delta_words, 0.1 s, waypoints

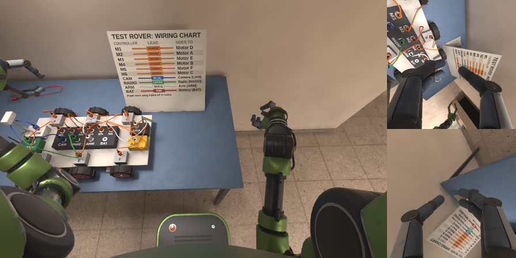R 269 628 435, -8 71 70, -50 58 -64, 26, tips 0 -22 146, 12 21 147, -12 21 147. L -509 450 436, 31 81 50, 24 -58 78, 25, tips 0 21 146, 12 -20 147, -12 -21 146. Base. Head -2 60. Camera 1647, 0 87 50, 100 0 0

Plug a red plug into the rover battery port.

R left 2 up 1 tipaway 0 open 1t500500500i500500500m500500500 L left 3 down 1 tipright 1 open 1t500500500i500499500m500500500 B514544501 E499500
